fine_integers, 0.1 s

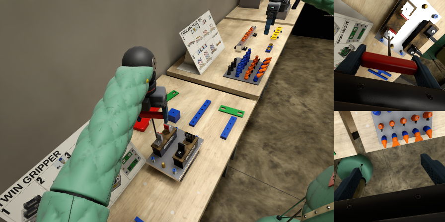R 513 -671 318, 0 0 -100, 0 -100 0, 110. L 699 92 280, -1 0 -100, -92 -39 1, 83. Base. Camera 376 408 738, 45 -56 -70, -83 -54 -11
51297,-67097,31789,-31402,-8,36,11000,69885,9193,27982,26136,-17409,-115,8313,0,0,0

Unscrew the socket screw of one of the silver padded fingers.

51268,-67102,31796,-31398,-5,33,11000,69830,9199,28056,21000,-23256,-133,6014,-2,-11,-1
